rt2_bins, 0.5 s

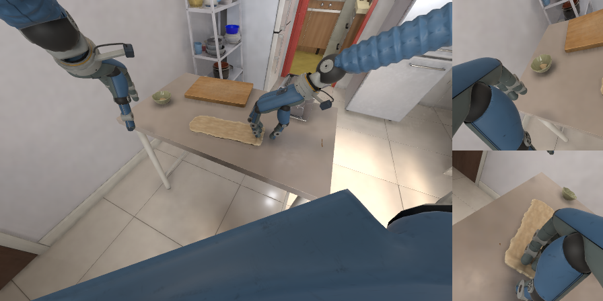R 549 -360 34, 0 1 -100, 61 80 1, 35, tips 26 44 198, 37 105 200, 7 105 199, -22 106 194. L 697 136 167, 0 0 -100, -100 0 0, 154, tips 26 17 196, 37 -167 198, 7 -168 200, -22 -169 194. Camera 93 -28 522, 63 -21 -75, -32 -95 0

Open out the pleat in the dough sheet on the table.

0 128 128 123 128 128 128 198 128 128 128 128 128 128 128 128 128 128 128 128 128 127 128 128 128 128 0 128 128 128 128 128 128 128 128 128 128 128 128
